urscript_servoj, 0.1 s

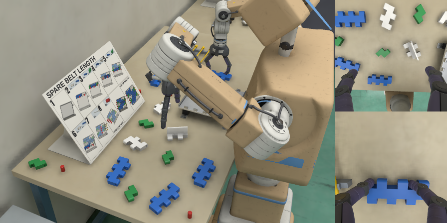R joints 110 76 -127 92 -71 3 -69, 309 -549 878, 0 0 -100, -99 11 0, 64, tips 0 -41 146, 0 40 147. L joints 122 -2 -102 93 -75 30 -84, 344 39 1051, 0 0 -100, 0 -100 0, 126, tips 0 75 146, 0 -74 147. Torso joints 522. Base. Camera 20 990 1830, 26 -75 -61, -94 -33 0
servoj([1.9192, 1.3307, -2.2244, 1.6055, -1.2376, 0.0591, -1.2019]) # right
rq_move(125) # right
set_thumb([0.000, -0.041, 0.146]) # right
set_index([0.000, 0.040, 0.147]) # right
servoj([2.1251, -0.0397, -1.7780, 1.6211, -1.3109, 0.5242, -1.4682]) # left
rq_move(0) # left
set_thumb([0.000, 0.075, 0.146]) # left
set_index([0.000, -0.074, 0.147]) # left
set_torso([0.522])
set_base([0.000, 0.000, 0.0000])

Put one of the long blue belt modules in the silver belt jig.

servoj([1.9186, 1.3305, -2.2252, 1.6040, -1.2367, 0.0616, -1.2049]) # right
rq_move(129) # right
set_thumb([0.000, -0.038, 0.146]) # right
set_index([0.000, 0.038, 0.147]) # right
